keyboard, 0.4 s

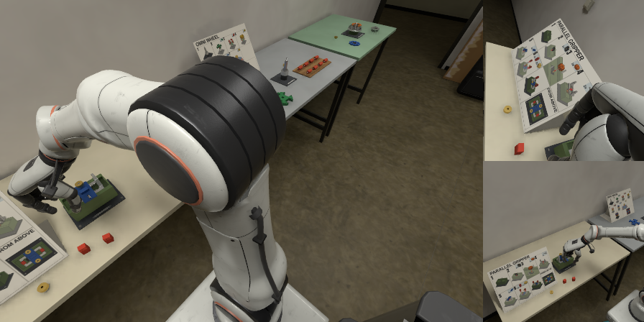R -481 544 320, -3 100 1, -100 -3 -9, 22, tips 21 36 177, 22 97 178, 9 62 105, -14 57 93, -30 55 84. Base. Camera 756, 0 74 67, 100 0 0

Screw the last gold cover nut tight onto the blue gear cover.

> a40 f49 s53 q26
